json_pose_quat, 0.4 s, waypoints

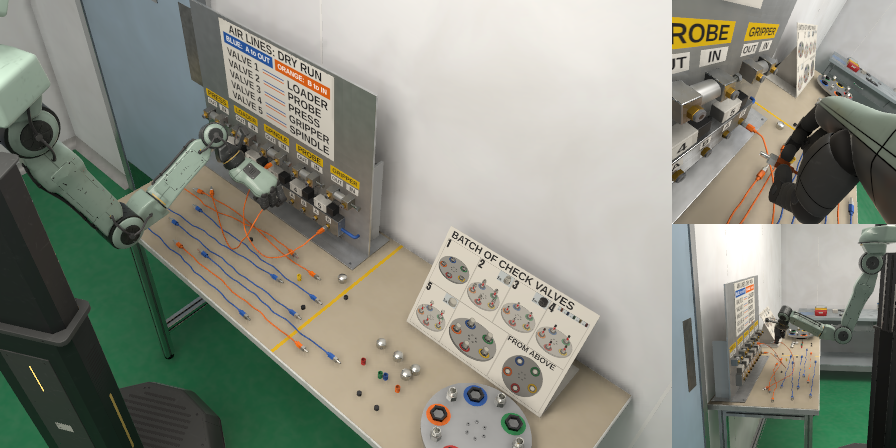R 471 -375 169, 11 -13 -99, -38 -92 8, 0, tips 23 43 129, 25 68 131, 8 54 76, -13 52 67. Base. Camera -845 -903 1464, 69 18 -70, 25 -97 0
{"arm": {"position": [0.471, -0.375, 0.169], "rotation": [0.054, 0.978, -0.189, 0.067], "gripper": 0.000, "thumb": [0.023, 0.043, 0.129], "index": [0.025, 0.068, 0.131], "middle": [0.008, 0.054, 0.076], "ring": [-0.013, 0.052, 0.067]}, "base": [0.000, 0.000, 0.000]}

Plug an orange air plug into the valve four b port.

{"arm": {"position": [0.499, -0.399, 0.086], "rotation": [0.012, 0.961, -0.266, 0.078], "thumb": [0.025, 0.060, 0.120], "index": [0.029, 0.048, 0.117]}}
